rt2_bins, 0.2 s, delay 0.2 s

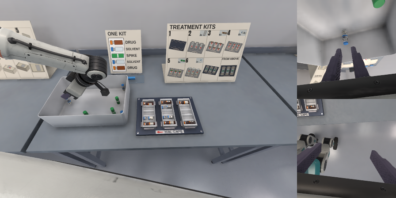R 290 -329 322, 0 0 -100, 0 -100 0, 128. L 416 436 89, -3 78 -62, -100 -3 0, 25. Base. Head 10 52. Camera 144 13 488, 60 11 -79, 17 -98 0

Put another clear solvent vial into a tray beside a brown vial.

0 128 128 128 128 128 128 0 128 129 127 128 128 128 206 128 128 128 128 128
